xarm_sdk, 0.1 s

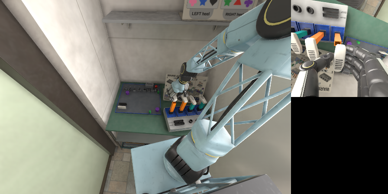R 497 -165 304, 13 6 -99, 5 100 6, 30, tips 0 -28 176, 30 25 178, 0 26 178, -30 26 178. Base. Camera 14 187 952, 62 -14 -77, -22 -98 0
arm.set_servo_cartesian([496.8, -165.1, 303.8, 176.4, 7.1, 176.8])
arm.set_gripper_position(168)
arm.move_thumb(0.0, -27.6, 175.6)
arm.move_index(30.3, 25.3, 177.5)
arm.move_middle(0.0, 25.8, 177.9)
arm.move_ring(-30.3, 26.1, 178.1)
base.move(0.0, 0.0, 0.0)

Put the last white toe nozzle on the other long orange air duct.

arm.set_servo_cartesian([490.9, -172.9, 288.7, 176.4, 7.0, 178.8])
arm.set_gripper_position(85)
arm.move_thumb(0.0, -15.6, 171.6)
arm.move_index(30.3, 19.3, 175.7)
arm.move_middle(0.0, 18.1, 175.9)
arm.move_ring(-30.3, 19.1, 176.1)
base.move(0.0, -0.1, 0.0)
